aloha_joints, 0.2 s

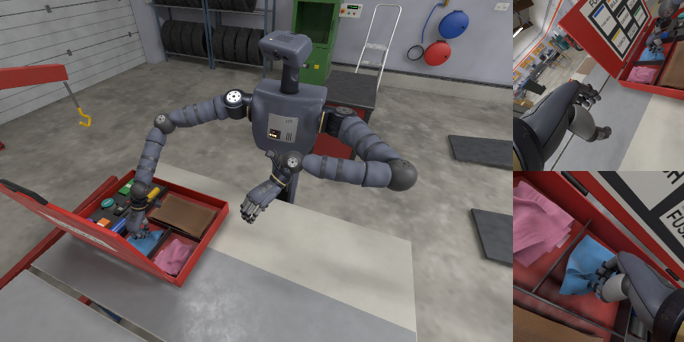R joints 65 63 -100 68 84 -29 14, 549 -498 32, -16 1 -99, 98 -6 -16, 0, tips 17 42 122, 21 58 125, 4 57 125, -13 53 122, -27 55 109. L joints 93 37 -92 124 52 -60 60, 479 4 317, 14 -11 -98, -77 62 -18, 59, tips 15 -10 124, 21 -84 125, 4 -84 125, -13 -85 122, -28 -87 109. Torso joints 806. Base. Camera 972 177 982, -70 -24 -67, -33 95 1
[1.617, 0.652, -1.605, 2.171, 0.910, -1.043, 1.042, 0.62, 0.015, -0.010, 0.124, 0.021, -0.084, 0.125, 0.004, -0.084, 0.125, -0.013, -0.085, 0.122, -0.028, -0.087, 0.109, 1.142, 1.108, -1.752, 1.187, 1.468, -0.501, 0.251, 0.00, 0.017, 0.042, 0.122, 0.021, 0.058, 0.125, 0.004, 0.057, 0.125, -0.013, 0.053, 0.122, -0.027, 0.055, 0.109, 0.806, 0.000, 0.000, 0.000]

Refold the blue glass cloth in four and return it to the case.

[1.617, 0.652, -1.604, 2.171, 0.911, -1.043, 1.041, 0.62, 0.015, -0.009, 0.124, 0.021, -0.084, 0.125, 0.004, -0.083, 0.125, -0.013, -0.085, 0.122, -0.028, -0.087, 0.109, 1.136, 1.099, -1.749, 1.169, 1.479, -0.497, 0.237, 0.00, 0.017, 0.054, 0.117, 0.020, 0.049, 0.122, 0.004, 0.053, 0.123, -0.013, 0.053, 0.122, -0.028, 0.056, 0.109, 0.806, 0.000, 0.000, 0.000]
